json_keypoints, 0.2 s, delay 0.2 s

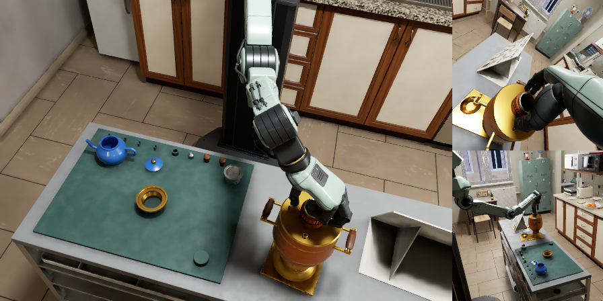R 726 358 286, 0 0 -100, 15 99 0, 74, tips 20 10 149, 31 103 150, 8 103 150, -13 48 79. Base. Camera 1274 298 1093, -61 -18 -77, -33 94 4
{"arm": {"points": [725.0, 357.8, 405.7, 718.6, 311.5, 285.6, 732.4, 404.4, 285.8], "thumb": [19.7, 9.6, 149.0], "index": [30.9, 102.5, 149.9], "middle": [8.5, 102.7, 150.0], "ring": [-13.3, 48.2, 79.4]}, "base": [0.0, 0.0, 0.000]}

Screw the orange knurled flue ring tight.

{"arm": {"points": [726.1, 357.5, 407.2, 731.0, 311.1, 287.1, 719.9, 404.6, 287.4], "thumb": [19.7, 9.9, 149.0], "index": [31.0, 102.7, 149.9], "middle": [8.5, 102.9, 150.0], "ring": [-13.3, 48.2, 79.5]}}
